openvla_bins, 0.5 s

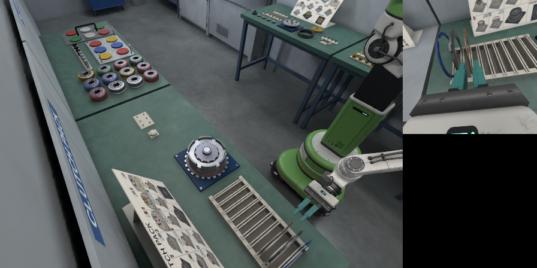R 334 278 720, -71 70 4, -57 -62 54, 18. Base. Camera 1721, 1 -66 -75

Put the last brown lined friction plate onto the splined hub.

124 133 127 128 128 128 48 128 128 128
